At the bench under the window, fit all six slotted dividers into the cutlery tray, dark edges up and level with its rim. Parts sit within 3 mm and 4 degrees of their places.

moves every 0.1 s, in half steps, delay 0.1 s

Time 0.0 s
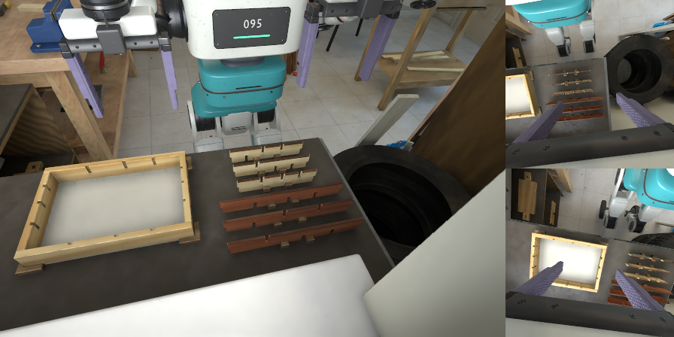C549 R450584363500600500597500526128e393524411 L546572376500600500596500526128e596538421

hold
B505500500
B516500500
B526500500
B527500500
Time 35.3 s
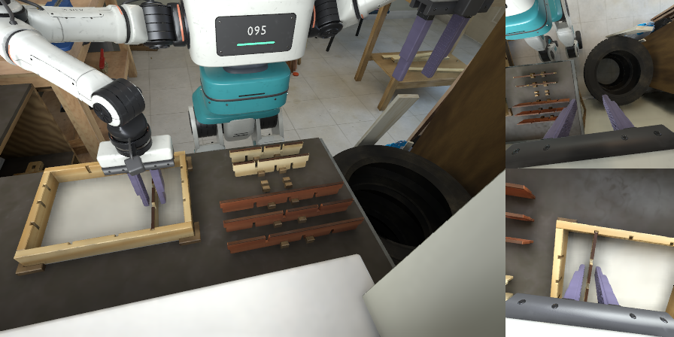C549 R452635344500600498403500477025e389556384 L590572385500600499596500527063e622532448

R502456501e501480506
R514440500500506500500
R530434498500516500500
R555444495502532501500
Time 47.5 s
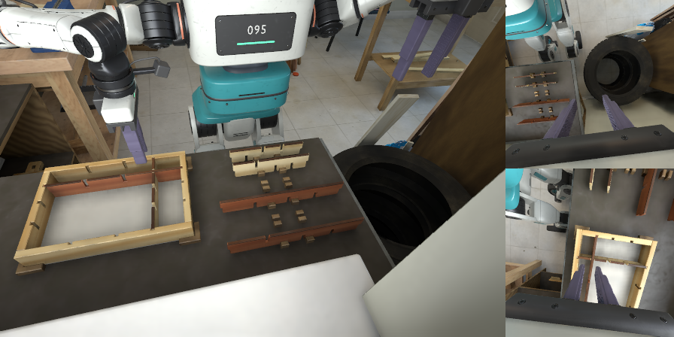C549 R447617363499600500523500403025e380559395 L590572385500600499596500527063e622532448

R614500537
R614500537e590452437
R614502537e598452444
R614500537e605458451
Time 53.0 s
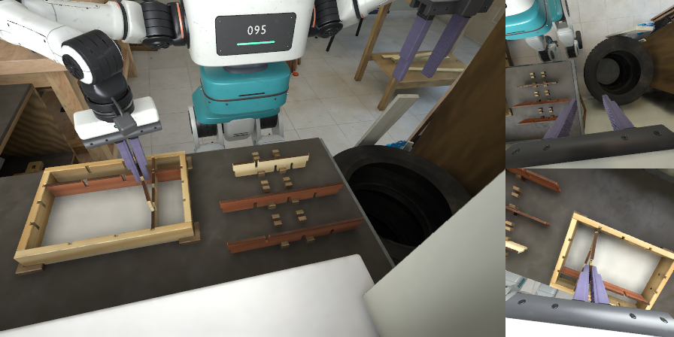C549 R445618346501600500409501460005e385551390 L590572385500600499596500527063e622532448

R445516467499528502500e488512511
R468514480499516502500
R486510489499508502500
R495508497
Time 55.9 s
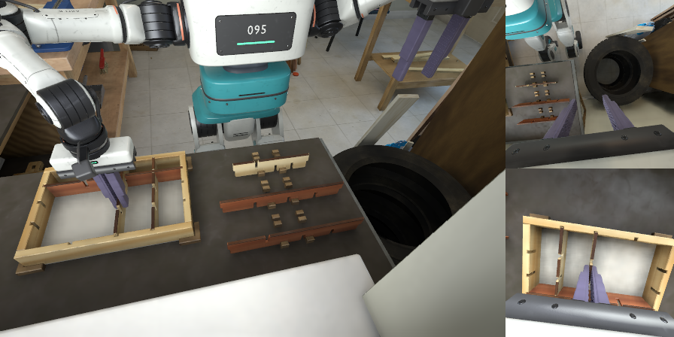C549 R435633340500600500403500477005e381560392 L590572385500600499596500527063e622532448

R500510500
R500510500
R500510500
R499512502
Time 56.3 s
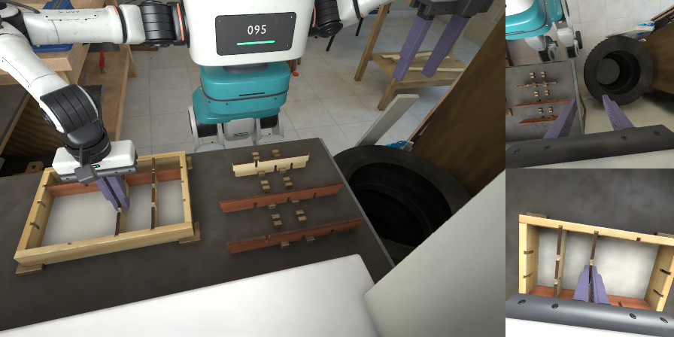C549 R435635340500600500403500477005e381561392 L590572385500600499596500527063e622532448

R499514502
R500500500
hold
hold
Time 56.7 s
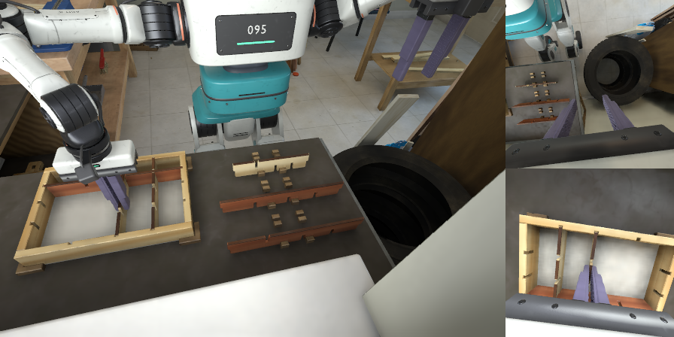C549 R435635340500600500403500477005e381561392 L590572385500600499596500527063e622532448

hold
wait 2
R499500502500500500520
hold
hold
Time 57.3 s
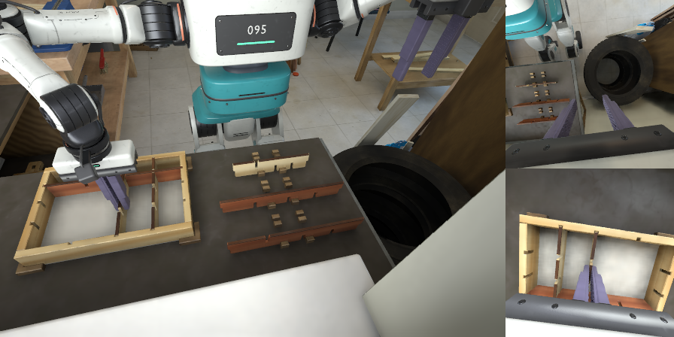C549 R435635340500600500403500477005e381561392 L590572385500600499596500527063e622532448

hold
hold
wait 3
R500480500
R503456499
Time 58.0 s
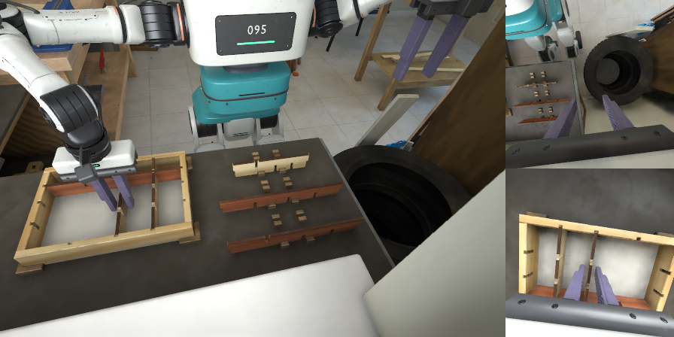C549 R435635340500600500403500477025e381561392 L590572385500600499596500527063e622532448

R514440497500494500500
R529436495502486501500
R559444490502472501500
R585458485500460500500e557456451
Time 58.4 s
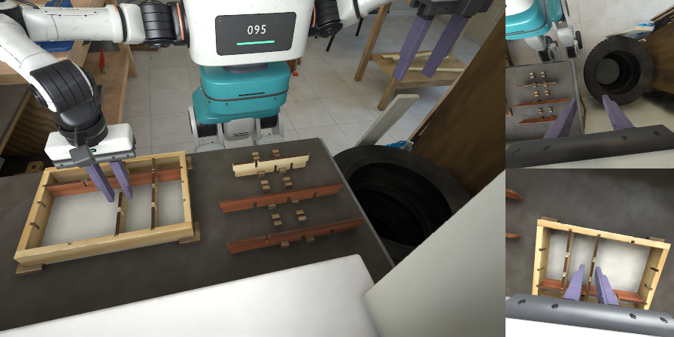C549 R438623339500600500404500472025e383557391 L590572385500600499596500527063e622532448

R606478482499450502500e573458442
R619492481500444500500e585468438
R624500480500442500500e594478439
R625502478498442499500e599486445
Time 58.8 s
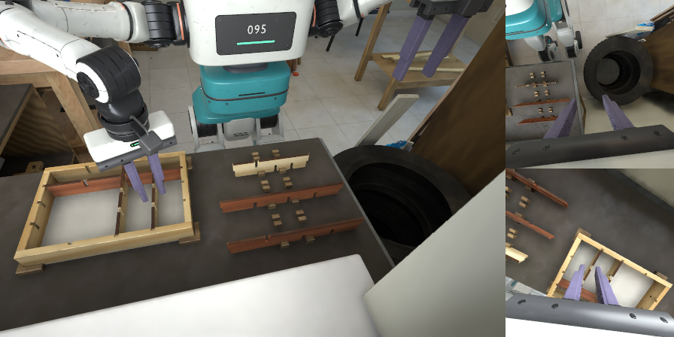C549 R456617336499600500417499444025e398549378 L590572385500600499596500527063e622532448

R625502478499442497500e605492451
R625500478499442497500
R625500478498440499500
R625502478498440499500
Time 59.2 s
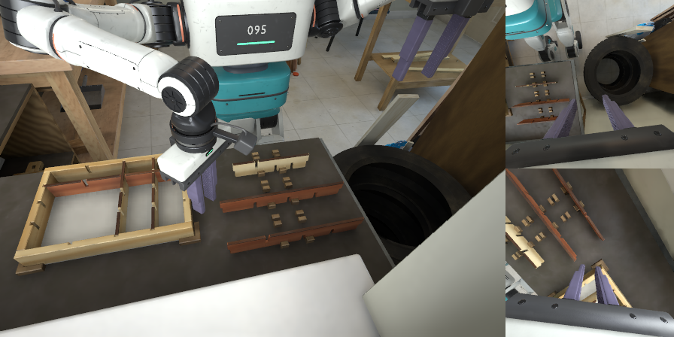C549 R487617331499600500453500411025e422547367 L590572385500600499596500527063e622532448

R627502476498442499500
R624502477498442499500
R613506479498448499500
R595508482498456499500
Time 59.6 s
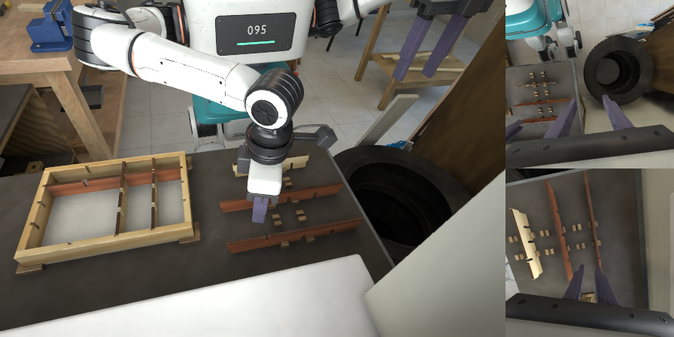C549 R511617327499600500491500400025e450550363 L590572385500600499596500527063e622532448

R566508485498468499500
R540510490497480498500
R517508492
R503504495498498499500
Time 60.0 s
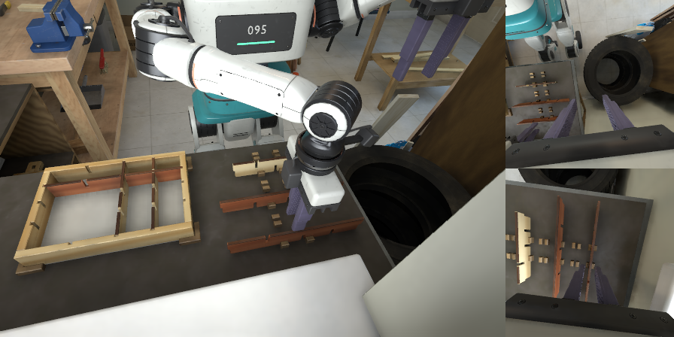C549 R530619324499600500522500402025e468555365 L590572385500600499596500527063e622532448

hold
hold
R500520500
R500542500
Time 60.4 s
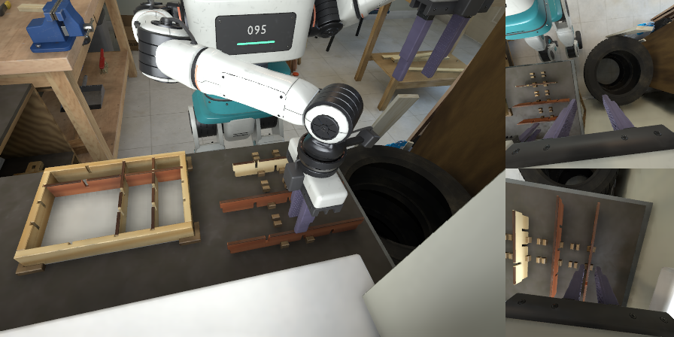C549 R531620324500600500523500403025e468556365 L590572385500600499596500527063e622532448

R500558500
R499562502
R500550500501502498500
R500534500
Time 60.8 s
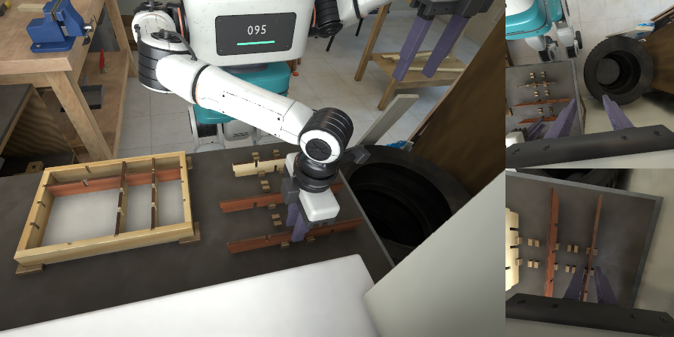C549 R531631324500600500523500403025e467561364 L590572385500600499596500527063e622532448

R498516499500500500500
hold
hold
R502500501500500500475
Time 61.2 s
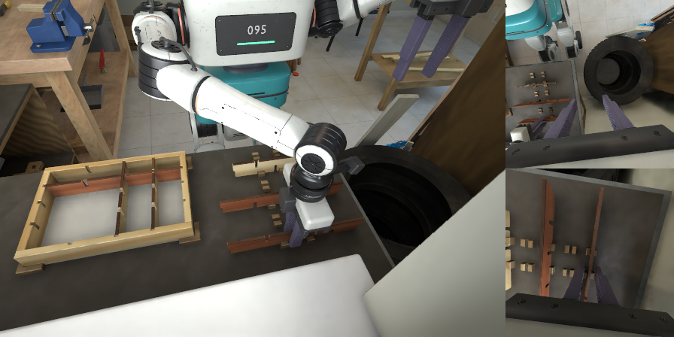C549 R531636324500600500522500403025e467563364 L590572385500600499596500527063e622532448

hold
R500500500
hold
hold
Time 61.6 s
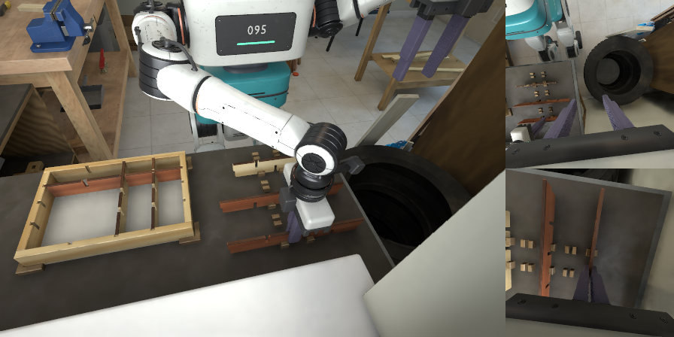C549 R531636324500600500522500403006e467563364 L590572385500600499596500527063e622532448

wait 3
R500476500
R497452501
R489434502
R472430506
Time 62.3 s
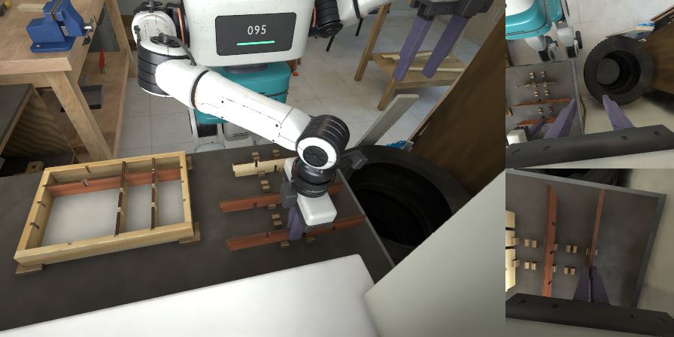C549 R531631324500600500522500403005e467561364 L590572385500600500596500527063e622532448

R445438512e437452495
R420454518
R397476520
R386492522
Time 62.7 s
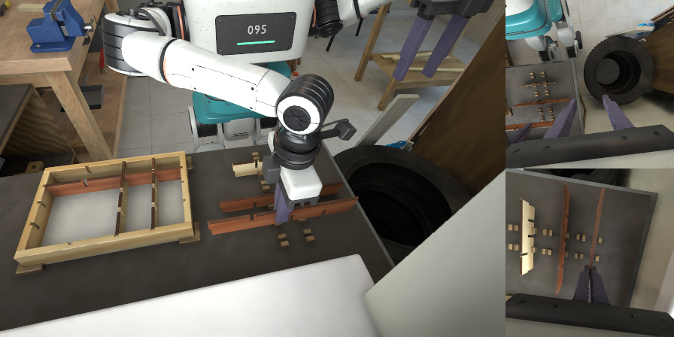C549 R519618326500600499523499403005e453551363 L590572385500600499596500527063e622532448

R381500524
R380500525
R380502525
R380502525e392504536
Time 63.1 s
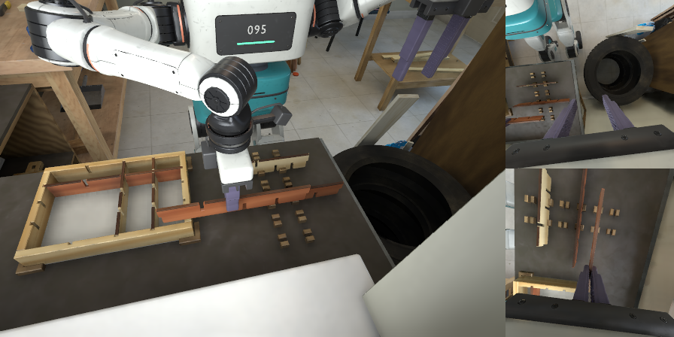C549 R494617331501600499523499403005e426550365 L590572385500600500596500527063e622532448

R380502525e396506545
R380500525e399514550
R378500524e405522556
R378502524e411526562
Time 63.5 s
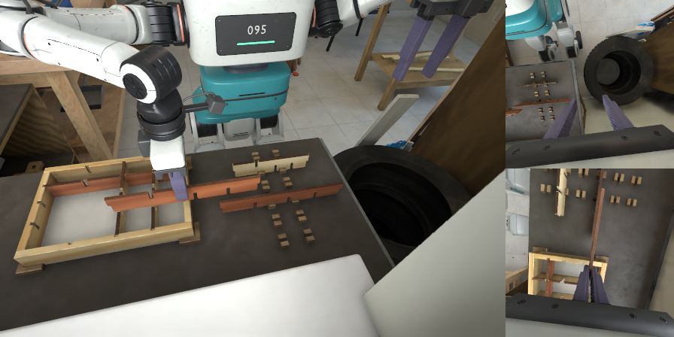C549 R472617336501600499523499403005e402552374 L590572385500600500596500527063e622532448

R380506525e418532566
R382508525e424536570
R392512521e439534566
R408514517
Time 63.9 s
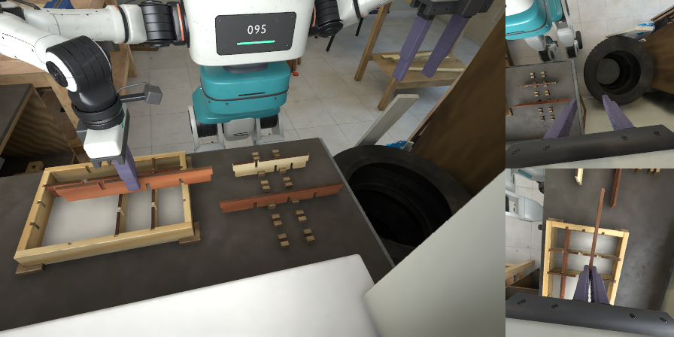C549 R442617342501600499523499403005e384558389 L590572385500600499596500527063e622532448

R435516513
R459516509
R481512504
R494508501
